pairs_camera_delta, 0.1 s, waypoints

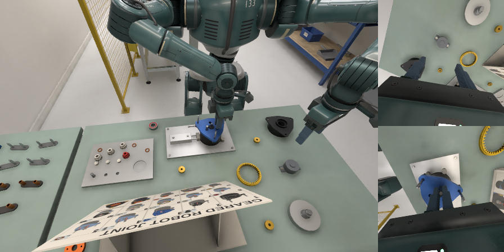R 113 -9 664, 1 65 76, 17 74 -65, 8. L 369 26 524, 2 64 76, -88 37 -29, 73. Base. Camera 605, -1 -65 -76

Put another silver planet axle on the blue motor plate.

R: position x=+0 y=+7 z=+8 rotation rx=+0.1 ry=-0.6 rz=-0.7 grip=-8 | L: position x=+0 y=+0 z=+0 rotation rx=+0.0 ry=+0.2 rz=+0.5 | base forward=-1 left=+0 turn_left=+0.0
